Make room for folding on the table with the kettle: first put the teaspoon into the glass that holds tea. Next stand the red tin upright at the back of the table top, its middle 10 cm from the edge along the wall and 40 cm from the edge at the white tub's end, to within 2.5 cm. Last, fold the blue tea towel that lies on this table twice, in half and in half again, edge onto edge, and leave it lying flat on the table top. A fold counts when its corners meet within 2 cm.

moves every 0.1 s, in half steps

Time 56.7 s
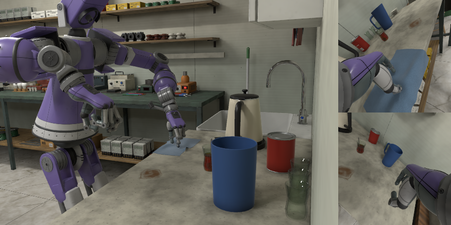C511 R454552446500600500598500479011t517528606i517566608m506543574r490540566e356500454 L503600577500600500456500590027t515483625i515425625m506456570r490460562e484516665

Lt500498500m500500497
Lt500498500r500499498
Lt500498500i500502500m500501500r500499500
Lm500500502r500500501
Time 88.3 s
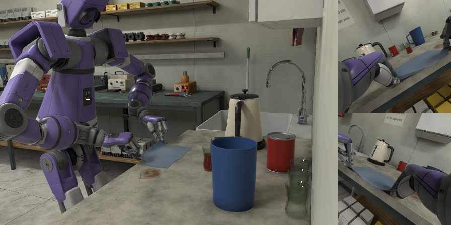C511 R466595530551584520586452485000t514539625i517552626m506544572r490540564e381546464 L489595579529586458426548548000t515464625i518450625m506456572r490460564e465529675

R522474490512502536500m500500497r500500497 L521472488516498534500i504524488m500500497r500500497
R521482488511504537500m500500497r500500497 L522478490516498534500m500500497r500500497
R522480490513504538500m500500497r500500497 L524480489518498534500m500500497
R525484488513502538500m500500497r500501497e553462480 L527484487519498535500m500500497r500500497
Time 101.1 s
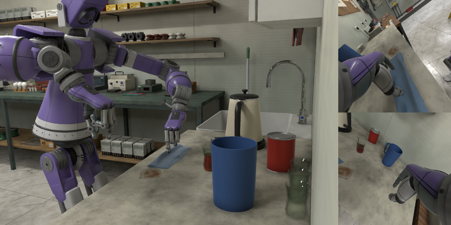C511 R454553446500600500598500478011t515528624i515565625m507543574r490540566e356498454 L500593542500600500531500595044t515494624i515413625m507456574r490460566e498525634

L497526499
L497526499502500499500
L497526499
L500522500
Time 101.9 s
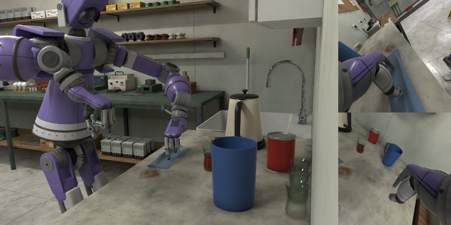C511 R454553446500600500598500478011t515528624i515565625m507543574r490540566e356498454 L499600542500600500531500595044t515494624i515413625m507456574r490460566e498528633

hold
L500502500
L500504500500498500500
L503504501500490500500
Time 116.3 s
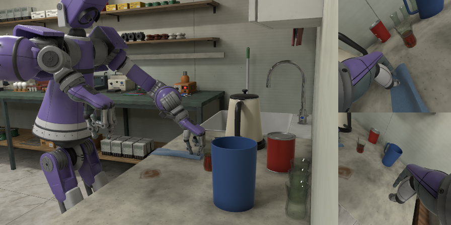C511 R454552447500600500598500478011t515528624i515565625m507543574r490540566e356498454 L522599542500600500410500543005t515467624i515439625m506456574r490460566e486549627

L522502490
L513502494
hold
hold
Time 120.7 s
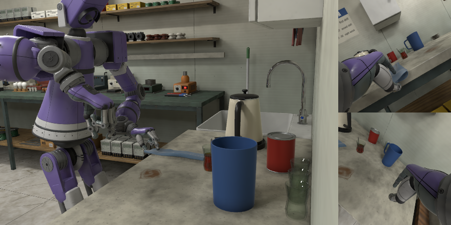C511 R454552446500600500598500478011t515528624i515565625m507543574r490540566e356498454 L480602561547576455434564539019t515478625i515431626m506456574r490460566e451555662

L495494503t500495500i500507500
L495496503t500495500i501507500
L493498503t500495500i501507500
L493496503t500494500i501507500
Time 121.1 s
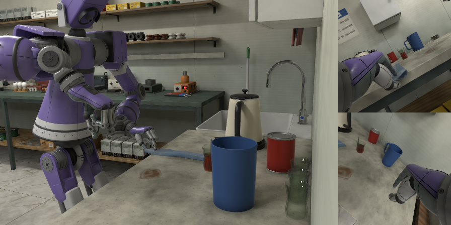C511 R454552446500600500598500478011t515528624i515565625m507543574r490540566e356498454 L478601562547576455434564539008t515471625i516440626m506456574r490460566e452554663

L495496503t500495500i501507500
Lt500494499i501507499
Lt500494500i501507499
Lt500495500i501506499
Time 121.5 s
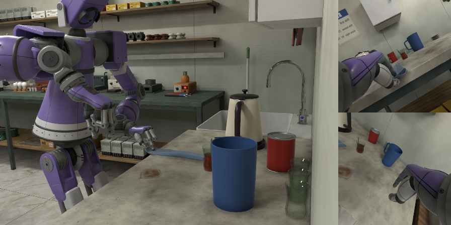C511 R454552446500600500598500478011t515528624i515565625m507543574r490540566e356498454 L478601562547576455434564539000t515465625i517448626m506456574r490460566e452554663

Lt500496500i501505499
Lt500494500
L500496500t500493499
L505484497503498507500t500493499i500501499
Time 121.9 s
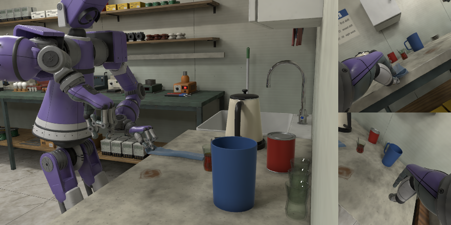C511 R454552446500600500598500478011t515528624i515565625m507543574r490540566e356498454 L478600562547576455434564539000t515463626i517448626m506456574r490460566e452554663

L513468494509494514500t501488496i501510496m500500499r500500499
L520450491516492519500t502481493i503518493m500500497r500500497
L525440488519492527500t502473489i504525488
L530442484521492532500m500500497r500500497e551498472
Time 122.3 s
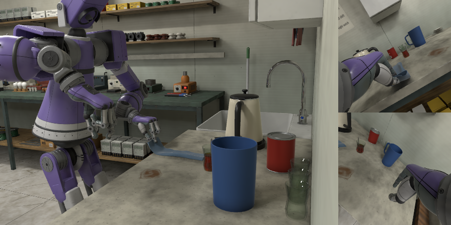C511 R454552446500600500598500478011t515528624i515565625m507543574r490540566e356498454 L482590560536587466422548541000t515462625i517449626m506456572r490460563e456553662

L535452481522494534500m500500497r500500497
L538460478524494533500m500500497r500500497
L541466479524494533500m500500497r500500497
L543470478522496534500m500500497r500499497
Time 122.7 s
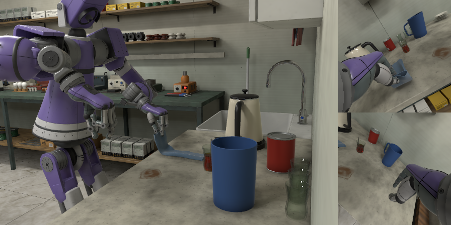C511 R454552446500600500598500478011t515528624i515565625m507543574r490540566e356498454 L490583557515597483412521543000t515462625i517448626m506456568r490460560e468553652

L548474476522496534500m500500497r500499497
L554480473522496534500m500500497e563484431
L557486471520498535500m500500497r500499498
L562490471520498535500m500499498
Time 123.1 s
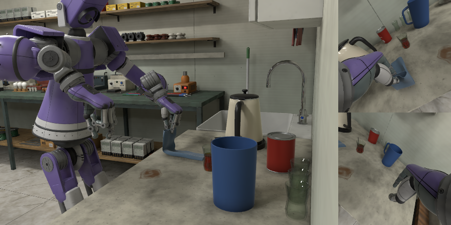C511 R454552446500600500598500478011t515528624i515565625m507543574r490540566e356497454 L499579552494600497410496543000t515462625i517448626m507456564r490459557e481550637

L564496471520498533500r500499499
L571502467520498533500m500499499r500499499
L570514465520500533500
L567522469518502529500
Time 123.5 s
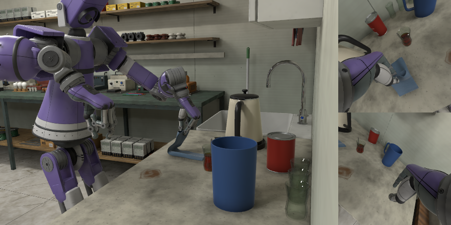C511 R454552446500600500598500478011t515528624i515565625m507543574r490540566e356497454 L514580545467594513415465539000t515461625i517448626m506455563r490457555e489546621

L565528470516500526500
L555530477511500519500t503475490
L541528483507500515500
L523518492
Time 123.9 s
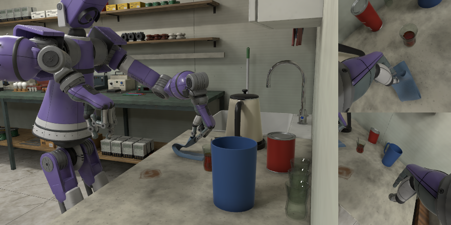C511 R454552446500600500598500478011t515528624i515565625m507543574r490540566e356497454 L523586541454586520422450536000t515461625i517448626m506455563r490457555e493541607

hold
L502502499501500497500
hold
L500500500
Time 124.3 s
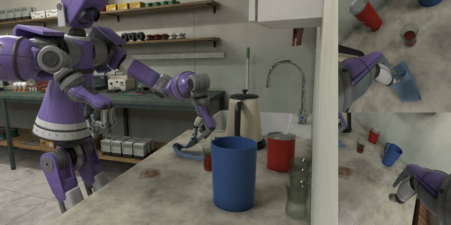C511 R454552446500600500598500478011t515528624i515565625m507543574r490540566e356497454 L524586540455587521421450536000t515461625i517448626m506455563r490457555e493541606

hold
L503500501
L511502495502496504500
L516504488502492508500
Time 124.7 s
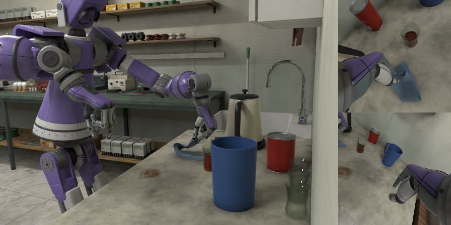C511 R454552447500600500598500478011t515528624i515565625m507543574r490540566e356497454 L525586540453586521421449534000t515461625i517448626m506455563r490457555e493541605

L520504486502490510500
L516504488503490507500
L510502493502494504500
hold
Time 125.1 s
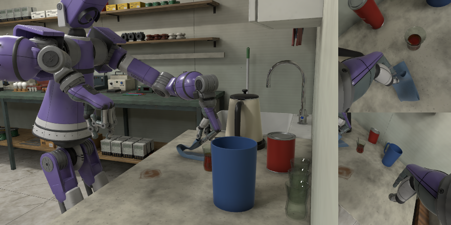C511 R454552446500600500598500478011t515528624i515565625m507543574r490540566e356497454 L528587538448583519422444529000t515461625i517448626m506455563r490457555e493538599

hold
hold
hold
hold
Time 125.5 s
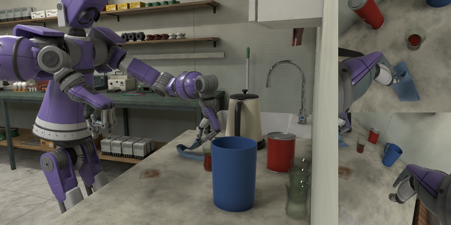C511 R454552446500600500598500478011t515528624i515565625m507543574r490540566e356497454 L528587538448583519422445529000t515461625i517448626m506455563r490457555e493538599

L504512498
L507524497502502499500
L507530497
L507528497500502500500
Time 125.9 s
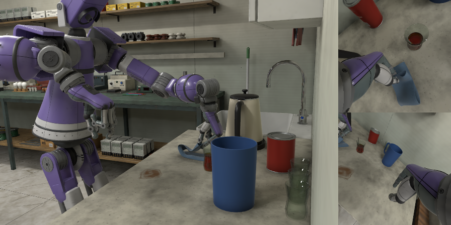C511 R454552446500600500598500478011t515528624i515565625m507543574r490540566e356497454 L529591537448583520422444529000t515461625i517448626m506455563r490457555e493538597

L507528497500502500500
L507526497
L503516497
L502506499
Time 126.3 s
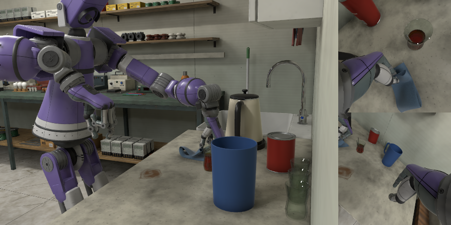C511 R454552446500600500598500478011t515528624i515565625m507543574r490540566e356497454 L530596537448583521423444530000t515461625i517448626m506455563r490457555e492539595

hold
hold
L495484503499502498500
L489470505497502495500
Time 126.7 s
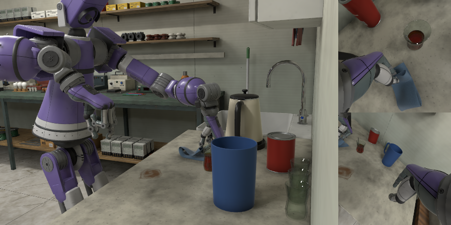C511 R454553446500600500598500478011t515528624i515565625m507543574r490540566e356497454 L529594537449584521422445531000t515461625i517448626m506455563r490457555e492539596

L485460509497502493500
L482460508497502493500
L482458508496502491500e507502539
L480460509495500489500e506500537
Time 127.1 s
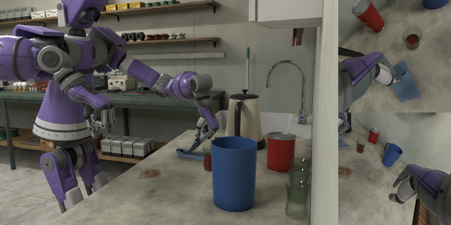C511 R454553446500600500598500478011t515528624i515565625m507543574r490540566e356497454 L526585539456588519419452534000t515461625i517448626m506455563r490457555e493540603

L479462512495500489500
L480464509494500487500
L478468510493500485500
L480466509493500485500
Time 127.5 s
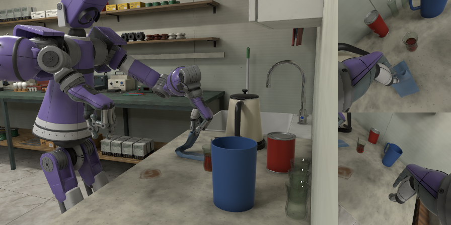C511 R454553446500600500598500478011t515528624i515565625m507543574r490540566e356497454 L522578541466593514414463536000t515461625i517448626m506455563r490457555e493541611

L481472511494500487500
L484478508496502491500
L491486504499500494500
hold
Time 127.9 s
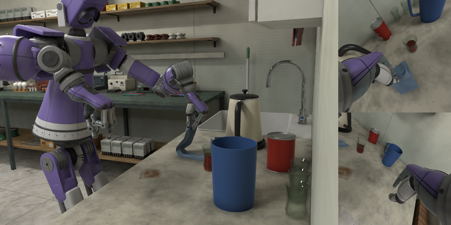C511 R454552447500600500598500478011t515528624i515565625m507543574r490540566e356497454 L519574542472595512412470536000t515461625i517448626m506455563r490457555e493542615

hold
hold
hold
hold
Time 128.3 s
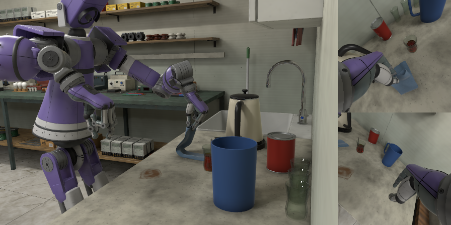C511 R454552446500600500598500478011t515528624i515565625m507543574r490540566e356497454 L519574542472595512412469536000t515461625i517448626m506455563r490457555e493542615

hold
hold
hold
hold
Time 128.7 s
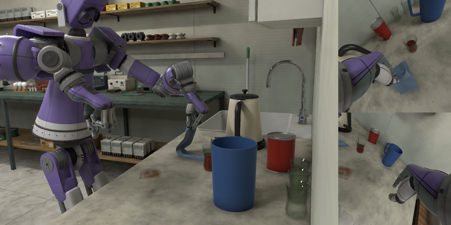C511 R454552446500600500598500478011t515528624i515565625m507543574r490540566e356497454 L520574542472595512412469536000t515461625i517448626m506455563r490457555e493542615

hold
hold
hold
hold
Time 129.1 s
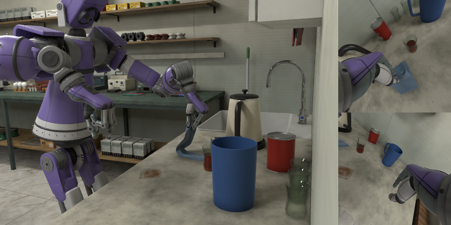C511 R454552446500600500598500478011t515528624i515565625m507543574r490540566e356497454 L520574542472595512412469536000t515461625i517448626m506455563r490457555e493542615

hold
hold
hold
hold
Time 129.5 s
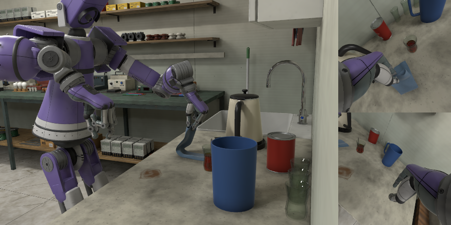C511 R454552446500600500598500478011t515528624i515565625m507543574r490540566e356497454 L519574542472595512412469536000t515461625i517448626m506455563r490457555e493542615

hold
hold
hold
hold
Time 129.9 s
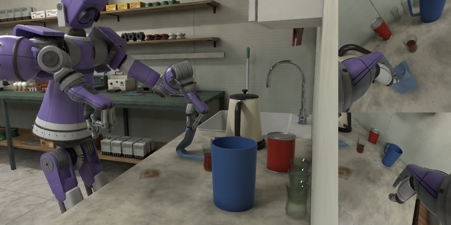C511 R454552446500600500598500478011t515528624i515565625m507543574r490540566e356497454 L519574542472595512412469536000t515461625i517448626m506455563r490457555e493542615

hold
hold
hold
hold
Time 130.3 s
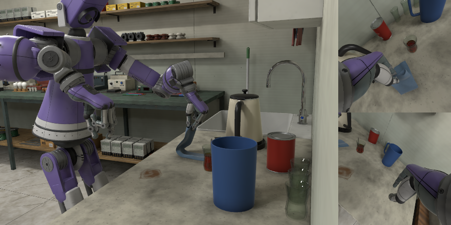C511 R454552446500600500598500478011t515528624i515565625m507543574r490540566e356497454 L520574542472595512412469536000t515461625i517448626m506455563r490457555e493542615

hold
hold
hold
hold
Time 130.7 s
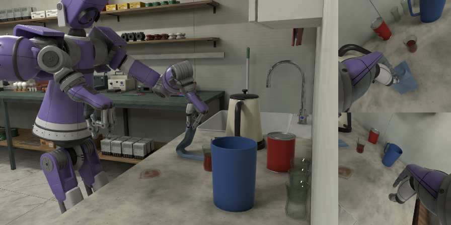C511 R454552446500600500598500478011t515528624i515565625m507543574r490540566e356497454 L520574542472595512412469536000t515461625i517448626m506455563r490457555e493542615

hold
hold
hold
hold
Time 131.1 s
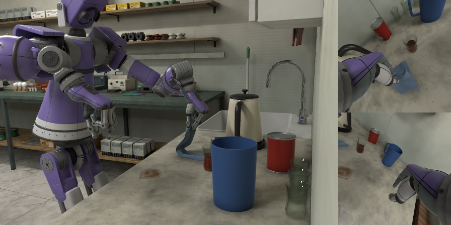C511 R454552446500600500598500478011t515528624i515565625m507543574r490540566e356497454 L520574542472595512412469536000t515461625i517448626m506455563r490457555e493542615

hold
hold
hold
hold
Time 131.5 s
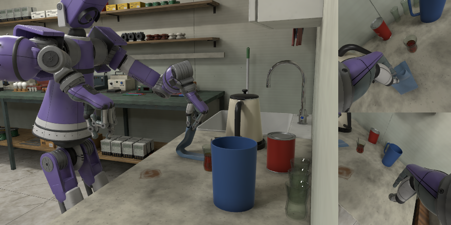C511 R454552446500600500598500478011t515528624i515565625m507543574r490540566e356497454 L519574542472595512412469536000t515461625i517448626m506455563r490457555e493542615

hold
hold
hold
hold
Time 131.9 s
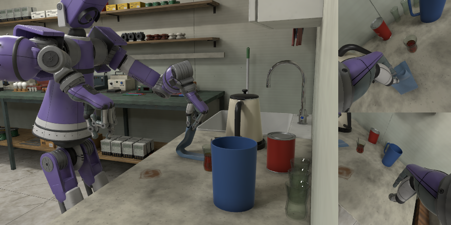C511 R454552446500600500598500478011t515528624i515565625m507543574r490540566e356497454 L520574542472595512412469536000t515461625i517448626m506455563r490457555e493542615

hold
hold
hold
hold
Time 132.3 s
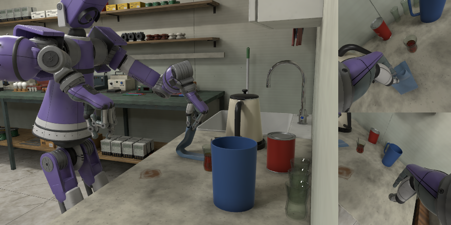C511 R454552446500600500598500478011t515528624i515565625m507543574r490540566e356497454 L519574542472595512412469536000t515461625i517448626m506455563r490457555e493542615

hold
hold
hold
hold
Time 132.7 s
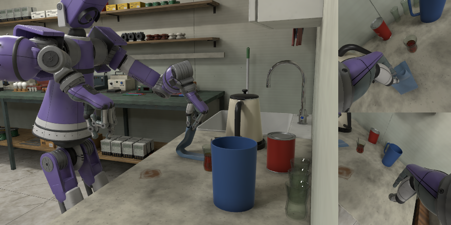C511 R454552446500600500598500478011t515528624i515565625m507543574r490540566e356497454 L520574542472595512412469536000t515461625i517448626m506455563r490457555e493542615

hold
hold
hold
hold
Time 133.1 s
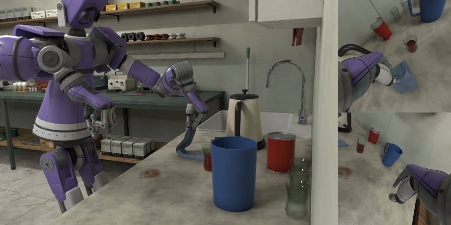C511 R454552446500600500598500478011t515528624i515565625m507543574r490540566e356497454 L519574542472595512412469536000t515461625i517448626m506455563r490457555e493542615

hold
hold
hold
hold
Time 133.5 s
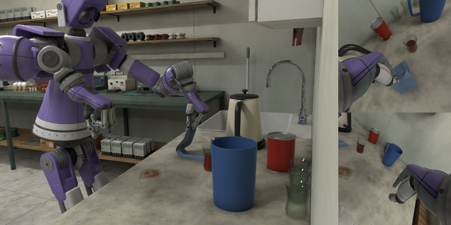C511 R454552446500600500598500478011t515528624i515565625m507543574r490540566e356497454 L520574542472595512412469536000t515461625i517448626m506455563r490457555e493542615

hold
hold
hold
hold
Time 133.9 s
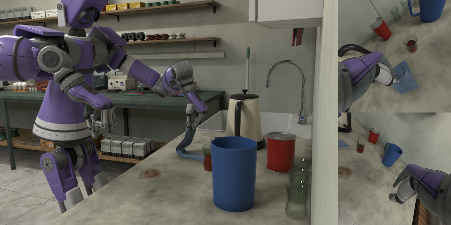C511 R454552446500600500598500478011t515528624i515565625m507543574r490540566e356497454 L520574542472595512412469536000t515461625i517448626m506455563r490457555e493542615

hold
hold
hold
hold
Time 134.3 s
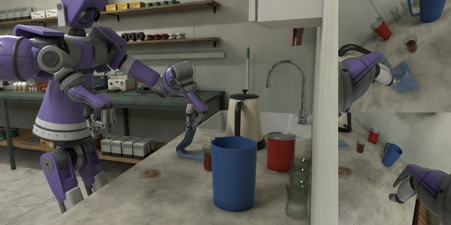C511 R454552446500600500598500478011t515528624i515565625m507543574r490540566e356497454 L520574542472595512412469536000t515461625i517448626m506455563r490457555e493542615

hold
hold
hold
hold
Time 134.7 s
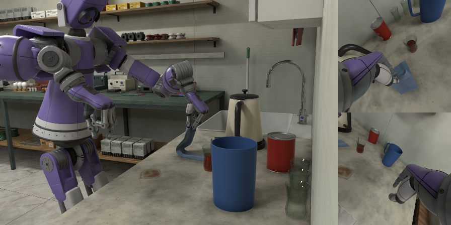C511 R454552446500600500598500478011t515528624i515565625m507543574r490540566e356497454 L520574542472595512412469536000t515461625i517448626m506455563r490457555e493542615

hold
hold
L509490496501502502500
L517482490501502506500
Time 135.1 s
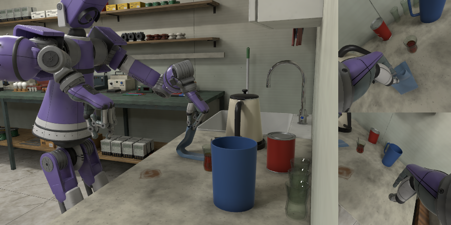C511 R454552447500600500598500478011t515528624i515565625m507543574r490540566e356497454 L521573541471595512413468537000t515461625i517448626m506455563r490457555e493541615

L523482487502500508500
L523492487504500509500
L525506488505500511500
L524520489506500513500
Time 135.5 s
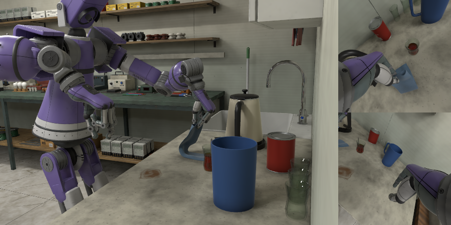C511 R454552446500600500598500478011t515528624i515565625m507543574r490540566e356497454 L525571539465592515415462536000t515461625i517448626m506455563r490457555e495538609

L524528489506500513500
L524530489506500513500
L521530488504500514500
L517532490503500512500
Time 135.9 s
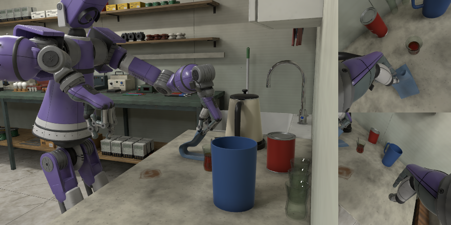C511 R454552446500600500598500478011t515528624i515565625m507543574r490540566e356497454 L529578537454587519420450534000t515461625i517448626m506455563r490457555e495536602

L515534493504500509500
L513536494503500507500
L511536495503500507500
L508530494503500505500
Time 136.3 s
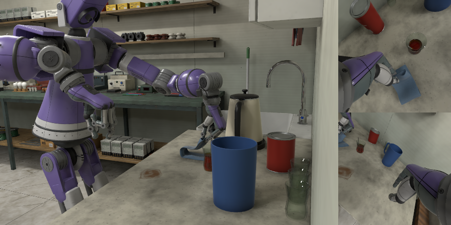C511 R454552446500600500598500478011t515528624i515565625m507543574r490540566e356497454 L532585536449583521424444533000t515461625i517448626m506455563r490457555e495535595

L505518497
hold
hold
L500500500
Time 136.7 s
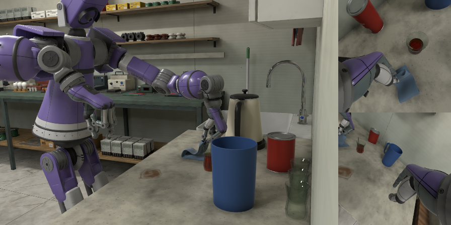C511 R454552446500600500598500478011t515528624i515565625m507543574r490540566e356497454 L532587535448583521424444532000t515461625i517448626m506455563r490457555e494534594

hold
L500502500
L500508500502500504500
L500516500
